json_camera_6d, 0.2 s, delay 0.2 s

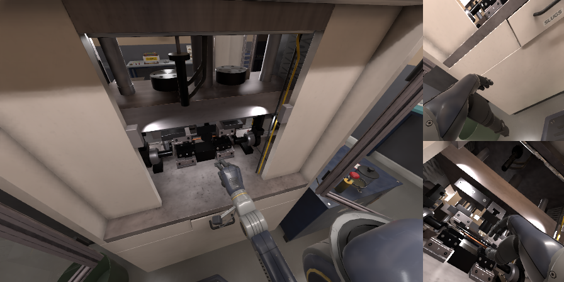R 32 121 604, -30 -14 94, -18 -96 -20, 25, tips 15 27 124, 24 67 126, 6 66 126, -10 40 66, -22 39 59. L -202 631 536, -6 60 80, 33 77 -55, 96, tips 15 12 123, 21 -106 124, 4 -106 125, -13 -107 122, -28 -104 102. Base. Head -15 40. Camera 1526, 0 -77 -64
{"right": {"position": [0.032, 0.121, 0.604], "rotation": [-0.938, 0.227, -0.264, -0.176, -0.963, -0.202], "gripper": 0.025, "thumb": [0.015, 0.027, 0.124], "index": [0.024, 0.067, 0.126], "middle": [0.006, 0.066, 0.126], "ring": [-0.010, 0.040, 0.066], "little": [-0.022, 0.039, 0.059]}, "left": {"position": [-0.202, 0.631, 0.536], "rotation": [0.943, -0.227, 0.245, 0.327, 0.769, -0.550], "gripper": 0.096, "thumb": [0.015, 0.012, 0.123], "index": [0.021, -0.106, 0.124], "middle": [0.004, -0.106, 0.125], "ring": [-0.013, -0.107, 0.122], "little": [-0.028, -0.104, 0.102]}, "base": [0.000, 0.000, 0.000], "head": [-0.263, 0.699]}

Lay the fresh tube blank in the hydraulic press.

{"done": true}
